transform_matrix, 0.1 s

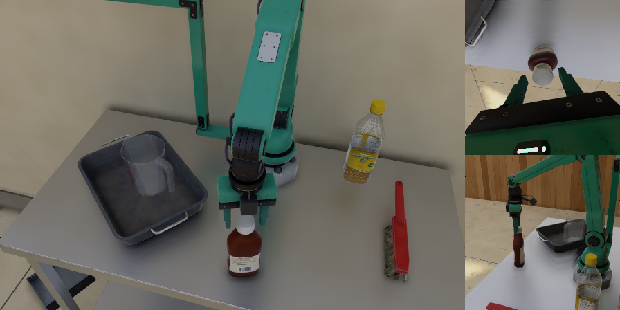R 373 2 206, 0 0 -100, -35 93 0, 63. Camera 846 98 872, -69 -18 -70, -26 97 0
matrix: -0.935 -0.355 0.001 0.373 -0.355 0.935 0.000 0.002 -0.001 0.000 -1.000 0.206; gripper: 0.063

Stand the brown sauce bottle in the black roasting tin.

matrix: -0.935 -0.355 0.001 0.372 -0.355 0.935 0.000 0.001 -0.001 0.000 -1.000 0.192
